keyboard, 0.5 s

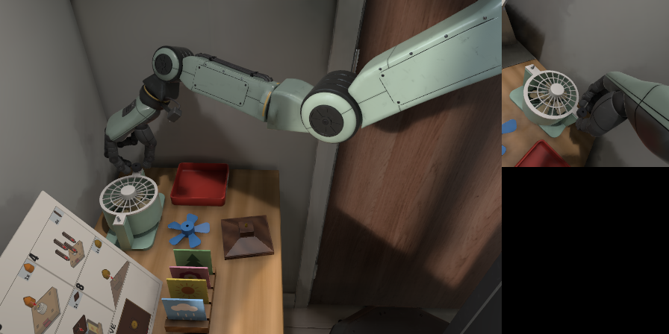R -272 562 669, 0 100 2, -98 1 -18, 26, tips 19 34 149, 31 79 150, 9 79 150, -14 49 80. Base. Camera 1426, 0 65 76, 100 0 0

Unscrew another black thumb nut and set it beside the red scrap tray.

> s1 e26 x1
